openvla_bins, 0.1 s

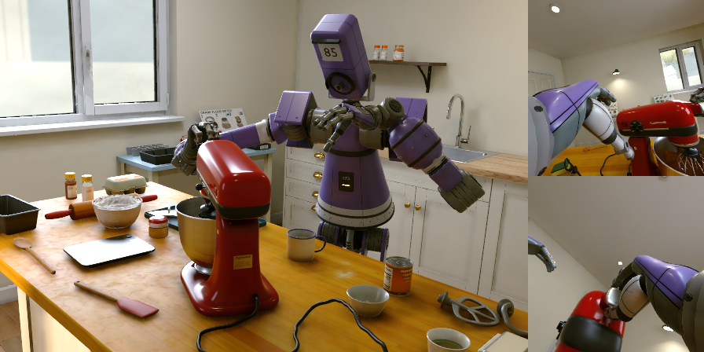R -133 -87 1384, 42 29 -86, 5 -95 -30, 29, tips 16 15 125, 23 59 123, 6 59 123, -11 43 56. L 149 -101 1317, -74 66 -13, 30 50 81, 96, tips 15 9 124, 21 -102 125, 4 -103 125, -12 -103 122. Base. Camera 587, 3 -97 -23

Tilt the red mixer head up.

131 122 119 137 127 131 36 128 128 128 128 128 128 128 128 128 128 128 128 116 130 131 115 130 125 246 128 126 128 128 129 128 128 129 128 128 128 128 128 128 128
